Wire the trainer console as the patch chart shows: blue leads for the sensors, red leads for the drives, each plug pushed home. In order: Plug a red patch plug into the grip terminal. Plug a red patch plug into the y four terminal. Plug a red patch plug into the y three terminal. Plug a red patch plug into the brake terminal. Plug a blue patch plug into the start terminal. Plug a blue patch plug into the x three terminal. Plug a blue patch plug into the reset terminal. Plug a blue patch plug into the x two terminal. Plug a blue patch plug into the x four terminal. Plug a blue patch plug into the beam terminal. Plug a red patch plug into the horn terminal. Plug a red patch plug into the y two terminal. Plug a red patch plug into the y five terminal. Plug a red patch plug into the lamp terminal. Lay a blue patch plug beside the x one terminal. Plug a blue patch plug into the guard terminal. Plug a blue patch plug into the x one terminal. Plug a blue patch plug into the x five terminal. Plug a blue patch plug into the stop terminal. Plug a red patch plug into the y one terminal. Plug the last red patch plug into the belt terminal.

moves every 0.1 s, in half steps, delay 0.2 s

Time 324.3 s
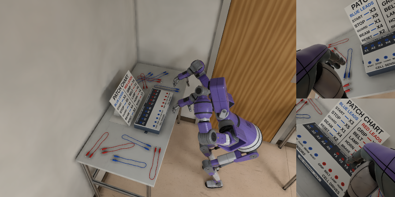C545 R567801591500600500400500503096t515488623i521606624m504606625r487607622e613806638 L557788508500600500600500497096t515512623i521394624m504394625r487393622e589783447

hold
R500496500 L500496500
R502488501e503490499 L502488501e502490501
R503476499e504478499 L502476501e504478499
R503466499e506466500 L503466499e506466500
R503458499e505460497 L503458499e506460502
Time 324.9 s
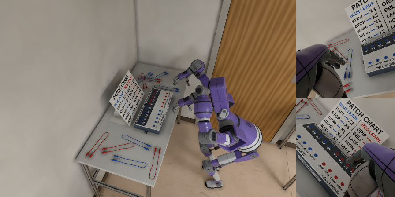C545 R567799591500600500400500503096t515488623i521606624m504606625r487607622e613805638 L557786508500600500600500497096t515512623i521394624m504394625r487393622e589783447

R500450500e502456494 L502450501e507456504
R500444500499500502500e498452493 L502444501499500502500e508452509
R500446500e500454494 L500448500e506456506
R500454500e501456496 L500452500e505458504
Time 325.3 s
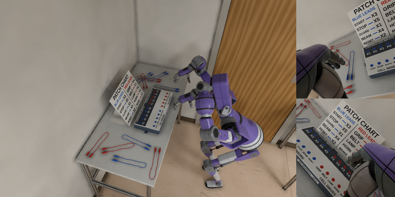C545 R567790591500600500400500503096t515488623i521606624m504606625r487607622e614797638 L558776508500600500600500497096t515512623i521394624m504394625r487393622e590775448

R500456500e505456497 L500456500e506458502
R500456500e505454497 L500454500e506458502
R500456500e503456497 L498456499e505460504
R500458500e501458496 L500458500e506460502
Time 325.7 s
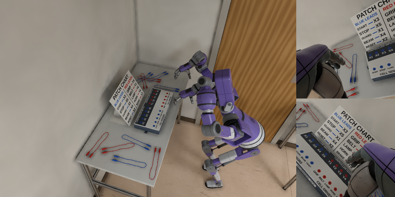C545 R567780591499600500400499503096t515488623i521606624m504606625r487607622e614787637 L558766508499600500600501497096t515512623i521394624m504394625r487393622e592765449

R500456500e501458496 L500456500e506460502
R500458500e503458497 L500458500e504460501
R500456500e503456497 L500456500e504460501
R500456500e503456497 L500456500e506458502
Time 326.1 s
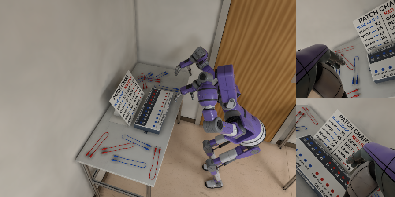C545 R567771591499600500400499503096t515488623i521606624m504606625r487607622e615779636 L558757508499600500600501497096t515512623i521394624m504394625r487393622e593757450

R500454500e501456496 L500454500e505458504
R500454500e503456497 L500456500e505458504
R500454500e503456497 L500454500e505458504
R500456500e503458497 L500454500e505460504
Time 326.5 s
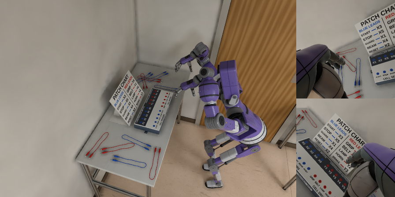C545 R567761591499600500400499503096t515488623i521606624m504606625r487607622e615770635 L558748508499600500600501497096t515512623i521394624m504394625r487393622e594749450

R500458500e501460496 L500458500e503462503
R499460502e503460497 L500460500e504462501
R498460499e503460497 L500460500e504460501
R498466499e504462499 L497466501e503464499
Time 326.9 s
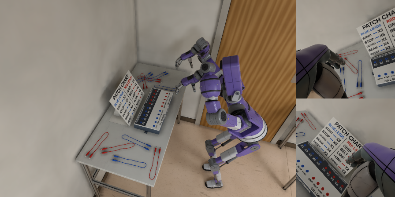C545 R567752591499600500400499503096t515488623i521606624m504606625r487607622e616761634 L558739508499600500600501497096t515512623i521394624m504394625r487393622e594740451

R498472499e506466502 L496474501e501468496
R497486501501500498500e506480502 L496486501501500498500e499482496
R497498501 L496498499
L498502499
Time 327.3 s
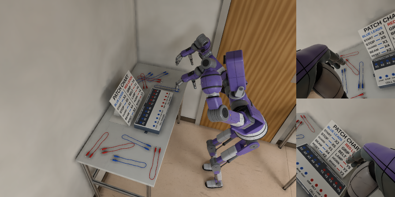C545 R567746591499600500400499503096t515488623i521606624m504606625r487607622e617753634 L557733508499600500600501497096t515512623i521394624m504394625r487393622e595733451

R500498500
hold
hold
hold
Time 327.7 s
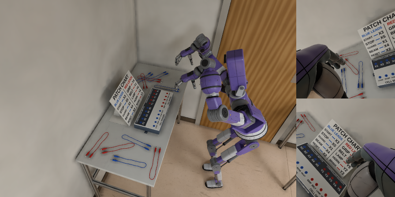C545 R566746591500600500400500503096t515488623i521606624m504606625r487607622e617753635 L557733508500600500600500497096t515512623i521394624m504394625r487393622e595732451

R501500498
R502502494496498501500
R503506486490498499500
R505510480484496497500
R506512475479496495500e509510510
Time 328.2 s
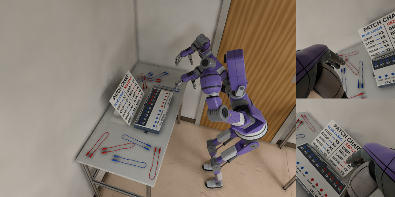C545 R567747591500600499400500502096t515488623i521606624m504606625r487607622e617753635 L557733508500600500600500497096t515512623i521394624m504394625r487393622e595732451

R510514470473496491500e513508511
R515512463468496489500e516512514
R521512456462494487500e518514515
R527510450455496483500e521518518
